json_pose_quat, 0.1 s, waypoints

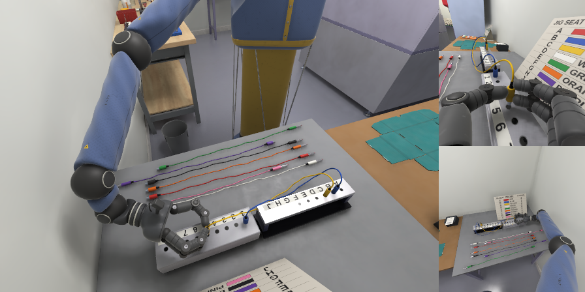R 973 -137 102, -4 96 -28, 100 6 6, 8, tips 0 -18 158, 15 11 160, -15 13 160. Base. Camera 1154 -40 652, -66 -17 -73, -19 98 -5
{"arm": {"position": [0.973, -0.137, 0.102], "rotation": [0.420, -0.533, -0.595, -0.430], "gripper": 0.008, "thumb": [0.000, -0.018, 0.158], "index": [0.015, 0.011, 0.160], "middle": [-0.015, 0.013, 0.160]}, "base": [0.000, 0.000, 0.000]}

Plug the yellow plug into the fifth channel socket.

{"arm": {"position": [0.972, -0.137, 0.102], "rotation": [0.420, -0.534, -0.595, -0.429], "gripper": 0.000, "thumb": [0.000, -0.015, 0.156], "index": [0.015, 0.009, 0.159], "middle": [-0.015, 0.009, 0.158]}, "base": [0.000, 0.000, -0.001]}
